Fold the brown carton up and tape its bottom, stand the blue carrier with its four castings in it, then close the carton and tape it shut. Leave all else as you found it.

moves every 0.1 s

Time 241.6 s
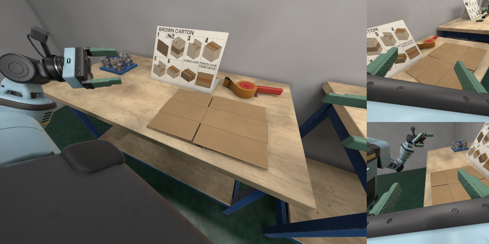C547 R573539293409507540540495591110e602587216 L451538349594507532527537411110e378589281 E536546

hold
R500499500 L500498500
R500494500e503493497 L500494500e500495500
R500489500e504486495 L500489500e500490500
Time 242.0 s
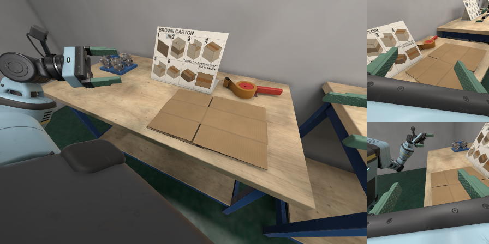C547 R574538293409507540540495591110e603587216 L452537349594507532527537411110e378590281 E536546

R500484499e503481495 L500485499e499485499
R500481499e503478496 L499481499e499482500
R499477500e503474497 L499477500e499479502
R499473500e503472498 L500473500e498476504
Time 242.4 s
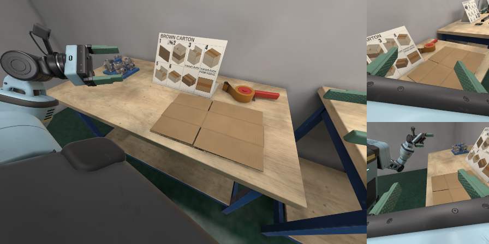C547 R575537295409507540540494591110e605586216 L453536351594507532527537411110e379590284 E536546

R500475500e502474498 L501475500e498478502
R500479500501500500500e501476498 L500479500501500500500e499480500
R500480500e500477498 L500480500e500481500
R500479500e500476498 L500479500e500480500
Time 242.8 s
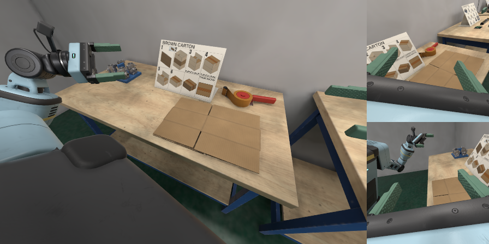C547 R576536296409506540540494591110e607584217 L454536353594506532527538412110e380590287 E536546

R500477500e501474498 L500477500e500479501
R500478500500500499500e500474498 L500478500e500479500
R500476500e500474498 L500477500500500499500e499478500
R500477500e499475498 L500478500e500479500
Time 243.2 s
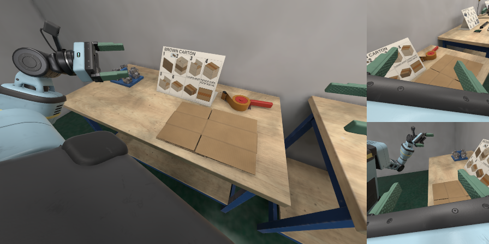C547 R578536299409507540540493591110e609583219 L456536355595506532528538412110e381591289 E536546

R500478499e499475497 L500478500e500479501
R500480499e498476497 L500479500e500480500
R500479500e498475497 L499479499e500480500
R499479500e498474497 L499479499e500480499
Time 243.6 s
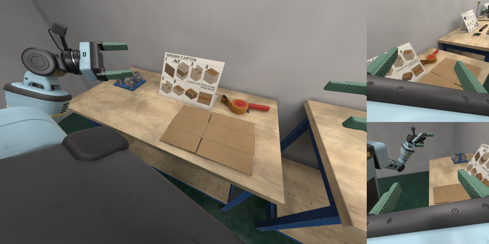C547 R580537302409507540540493591110e611582221 L458536358595505532528538412110e384592293 E536546

R499479500e497474496 L500480500e500479499
R500480500e496474496 L500481500e500479498
R500480500e496472496 L500480500e500479498
R500480500e495471495 L500479500e500478498
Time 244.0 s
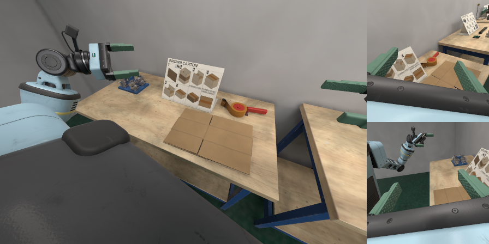C547 R584539307409507540540493591110e613581225 L462538363595505532528538412110e388594297 E536546

R500479500e494470495 L500479500e500477498
R500482500e493470495 L500482500e499478497
R501487501e492472494 L501487500e500481496
R501494502e491476495 L501492501e500485496
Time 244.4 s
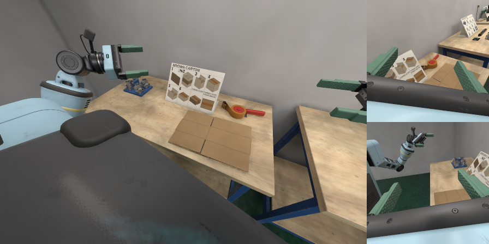C547 R590542315409507540540493591110e616579230 L468542371595505532528538412110e393595304 E536546

R501499502499500501500e494486497 L501498502499500501500e500490498
R501504502 L501502502
L501502501499500501500
hold
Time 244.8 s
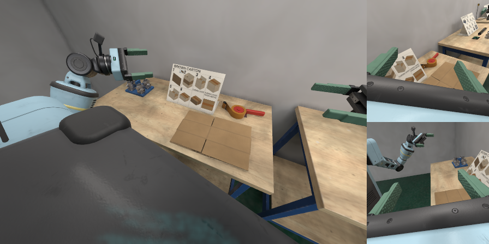C547 R591546317409506540540495592110e615578231 L469545374594507532527537411110e394595305 E536546

hold
hold
B502501501
B511503506
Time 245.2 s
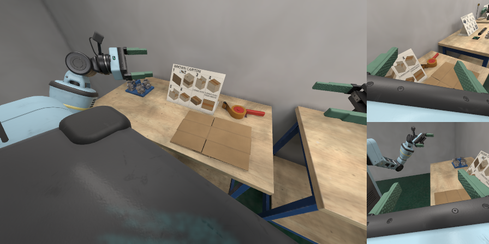C547 R591545317409506540540494591110e615578231 L469544374594507532527537411110e395595306 E536546

B524507514
B537511522
R502502506499500500500 B548515529
B554517533
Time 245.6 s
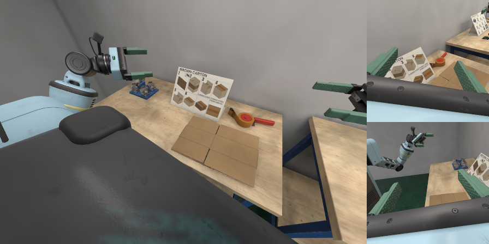C547 R591545317409507540540495591110e614578227 L469544374594507532527537411110e394595304 E536546

B556518534
B555518532
B550516529
B541513525
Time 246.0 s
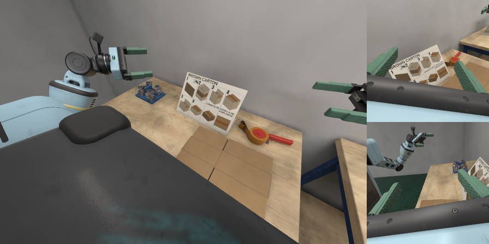C547 R591545317409507540540495592110e614577227 L469545373594507532527537411110e394595303 E536546

B529509518
B515504509
hold
hold
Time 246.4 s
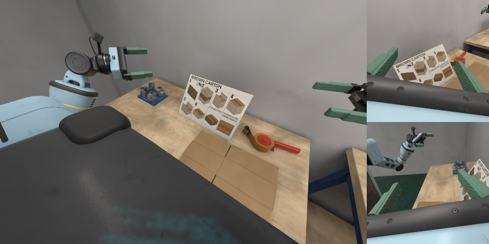C547 R591545317409507540540495592110e615577231 L469544374594507532527537411110e394595305 E536546

hold
hold
hold
hold
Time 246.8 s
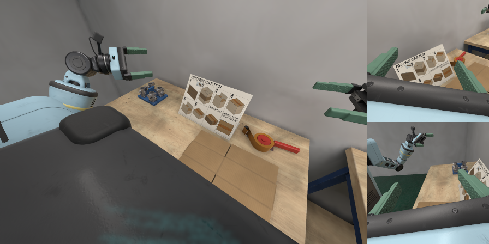C547 R591545317409507540540495591110e615578231 L469544374594507532527537411110e394595305 E536546

hold
hold
hold
hold
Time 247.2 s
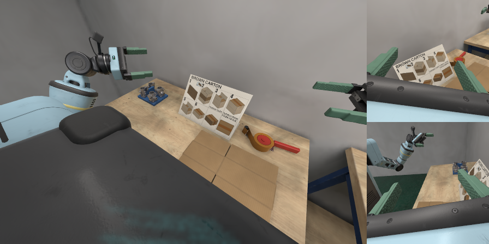C547 R591545317409507540540495591110e616578231 L469544374594507532527537411110e394595305 E536546

R500500500 E492499
E468495
E435491
E405487
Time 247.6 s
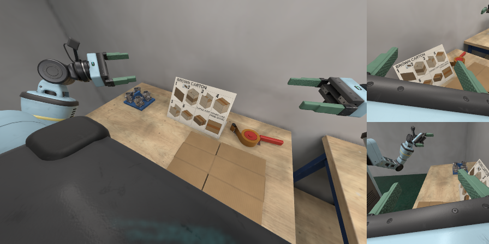C545 R576546331403507525525495597110e614578250 L446545366588507547542537417110e384595286 E527545

E391485
E396485
E420489
hold
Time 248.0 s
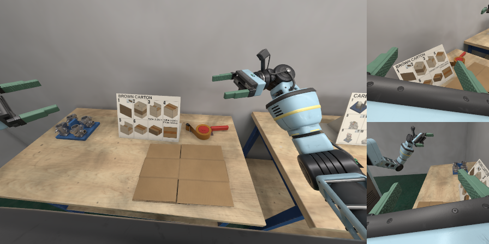C542 R528547352402507483483495598110e596579293 L396546331561507579572537441110e371596233 E503542

hold
hold
hold
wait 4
L500500501
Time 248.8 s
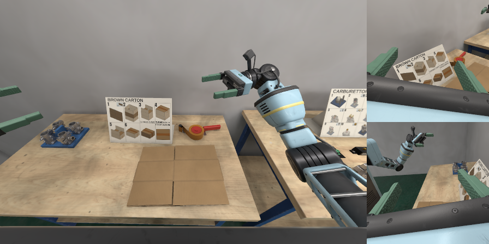C542 R523547353402507479479495598110e593579297 L391546327558507581574537444110e371596227 E500541

L501501503501500501500
L503502505502499502500
L504502507502499503500
L505503509503499504500
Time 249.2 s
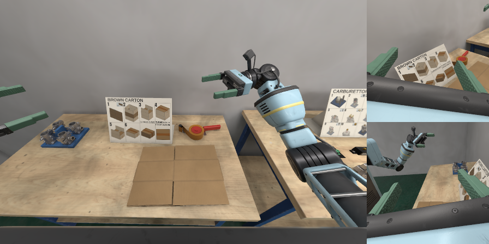C542 R523547353402507479479495598110e593579297 L393547329556507582573542446110e371596228 E500541

L506503511504499506500
L508504512505499507500
L509504514506499507500
L511504516507498508500e505505510
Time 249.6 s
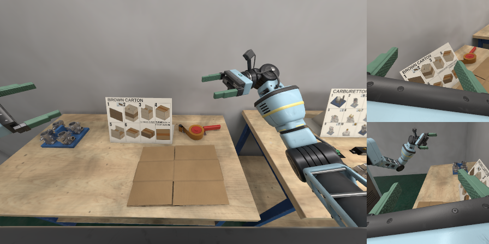C542 R523547353402507479479495598110e593579297 L396549335554506584569553451110e371597231 E500541

L514505517508498509500
L516504517509499511500
L517504518509499512500
L520503518511499513500
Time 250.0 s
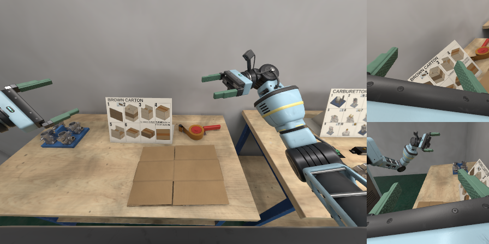C542 R523547353402507479479495598110e593579297 L403550343552503585559571461110e373598236 E500541

L523502518512499514500
L526502518513499515500
L529501517515499516500
L532499515516499517500e504501514
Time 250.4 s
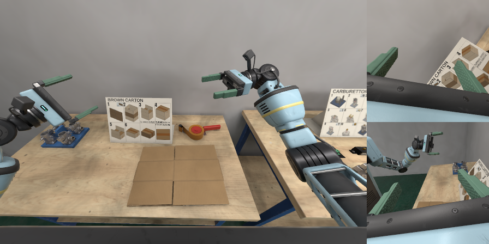C542 R523547353402507479479495598110e593579297 L415551351551497586541589479110e376600242 E500541

L535497513517500518500e502499514
L538497511518501519500e504499516
L541495508520501519500e506500517
L539492508525498521500e507500516
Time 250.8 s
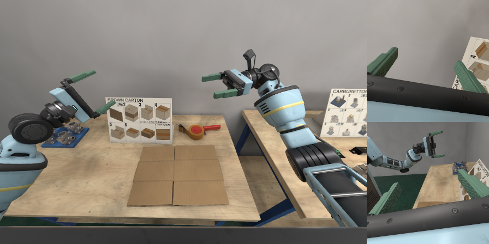C542 R523547353402507479479495598110e593579297 L432549355553486584513599508110e377600249 E500541

L522488513531492524500e508502515
L499483518535484525500e509504513
L485484519536479526500e509505510
L483485515537477527500e510506509
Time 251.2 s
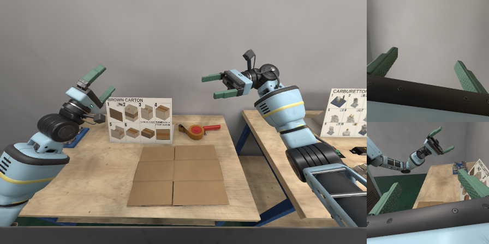C542 R523547353402507479479495598110e593579297 L432542362542461581468578554110e381601255 E500541

L487487510537476529500e511506509
L495492504536476531500
L503494499536476532500
L511499495536476532500
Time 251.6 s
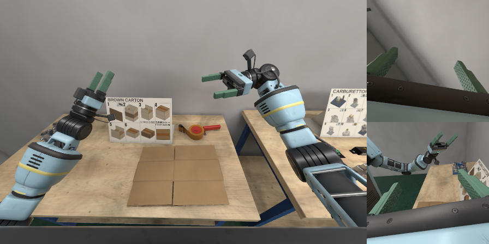C542 R523547353402507479479495598110e593579297 L431539363540437567422515561110e386603259 E500541

L519505492537477532500e513506510
L526511489537479533500e510503510
L531517486537481533500
L536525484537484532500
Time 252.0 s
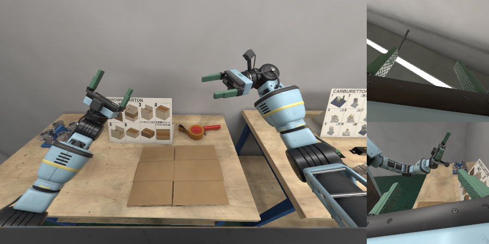C542 R523547353402507479479495598110e593579297 L443545358557429542418448523110e391605263 E500541

L539532481538487531500
L541539480538490530500
L542544478538493529500
L542544476536498530500
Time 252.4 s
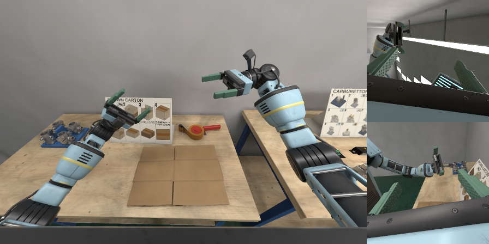C542 R523547352402507479479495598110e593579297 L461563349582445514449418473110e396606267 E500541

L540538475533502532500
L535531475530506535500
L529530474528509537500
L519534474526510536500e479467514
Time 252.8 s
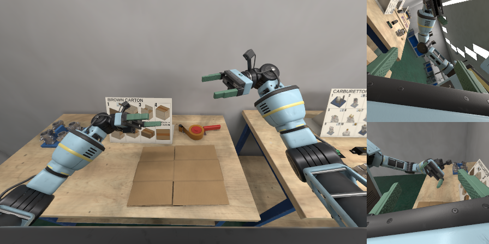C542 R523547353402507479479495598110e593579297 L475578337599493489487422438110e392598273 E500541

L508538477525511535500e479466511
L496540482524511534500e481467509
L485538487522510532500e483469506
L477537491520510530500e484471504
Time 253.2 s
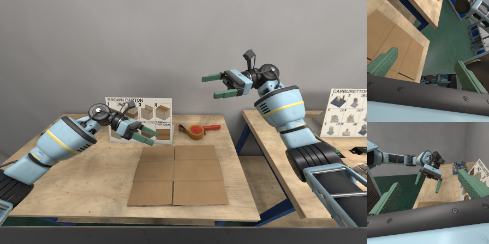C542 R523547353402507479479495598110e593579297 L472596330587546480509448415110e384584277 E500541

L471533494518510528500e486472502
L467530497516509527500e487475500
L465524499515509525500e488476499
L463521500513508523500e489479498
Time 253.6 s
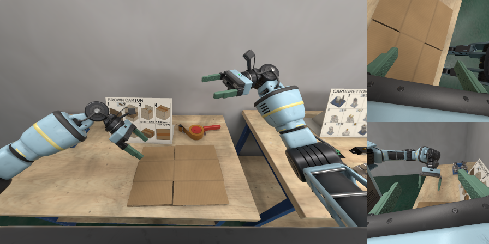C542 R523547353402507479479495598110e593579297 L457608329559579485511474404110e378573277 E500541

L463516502511507521500e490481497
L464513503509506519500e491483497
L466510502508506517500e492485496
L469507502507505515500e493487495
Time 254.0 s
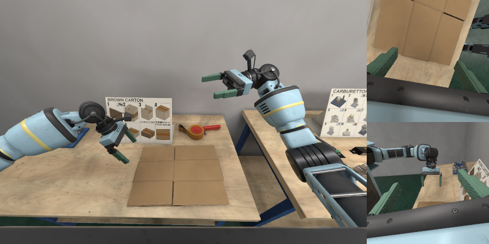C542 R523547353402507479479495598110e593579297 L441613330534594493507490401110e374566275 E500541

L472504502506504514500e494488496
L476504502505503512500e495490497
L480503501504503509500e496493497
L484501501503502507500e497494497
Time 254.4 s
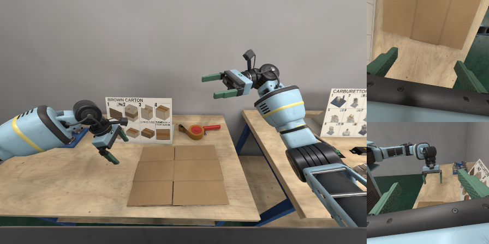C542 R523547353402507479479495598110e593579297 L431615330519598498503498400110e371561274 E500541

L488501501503501506500
L493500501502501504500
L497500500
L499500500
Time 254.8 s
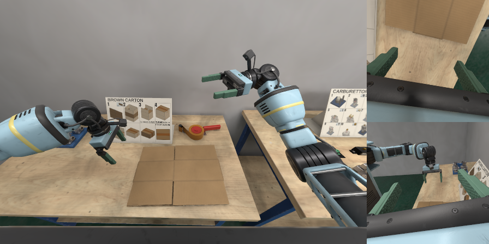C542 R523547353402507479479495598110e593579297 L428615331514599501502500400110e371560273 E500541

hold
hold
R508514493507496502460 L500505500500500500460
R515529485514493504500 L500510500500500500460
R518535483516492505500 L501512500500500500460
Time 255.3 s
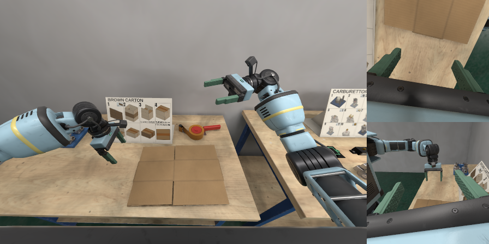C542 R527553350403506475474484595092e595583295 L428617331514599500502500400092e371561273 E500541

R517533484517492504500 L501510500500500500460
R516533485517493503500 L500510500500500500460
R515534486517494502500 L500509500500500500460
R515533487518495502500 L500509500500500500460
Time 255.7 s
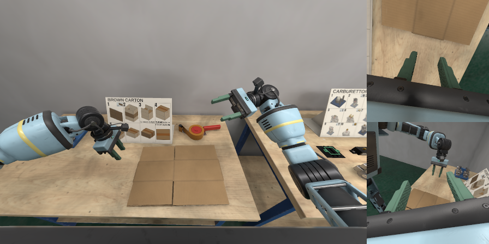C542 R534568343406509467467459585070e597591289 L429621331514599500502500400034e371563273 E500541

R514533488519495501500 L500508500500500500466
R513533489519496500500 L500508500
R512532490518497499500 L500508500
R511533491518497498500 L500509500
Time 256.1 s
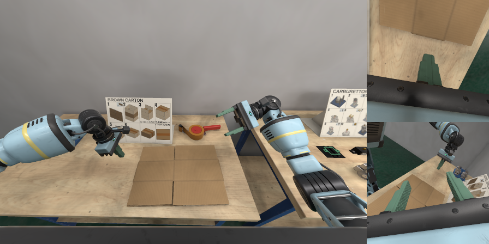C542 R540582338408518466463437568070e601596283 L429625331514599500502500400000e372564273 E500541

R510533492518497497500 L500509500
R510534493518498495500 L500509500
R509534494518498495500 L500510500
R509534495518498494500 L500511500
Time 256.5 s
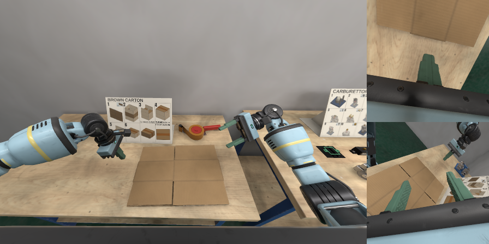C542 R544597335410532469456423547070e604599277 L429629331514599500502500400000e372566273 E500541

R508535496518499493500 L500512500
R508536496517499492500 L500512500
R507537497516499491500 L500513499
R507538498516499490500 L500515500
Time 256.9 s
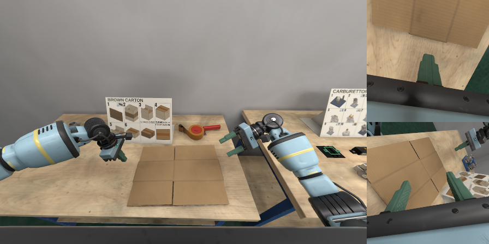C542 R547613333416549479446419525070e608602270 L429635331514599500502500400000e372568273 E500541

R506539498516499489500 L500516500
R506539499515499488500 L500517500
R506539500513499487500 L500518500
R505541500513499486500e502508487 L500519500
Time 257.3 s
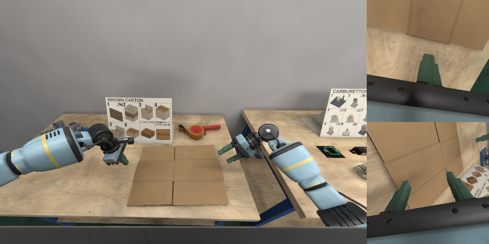C542 R550631333427567490432427507070e611605264 L428642331514599500502500400000e374571273 E500541

R505539501512500487500e501509487 L500519500e503504502
R503524500508500493500 L500513499
R502507501503500498500
R501501500
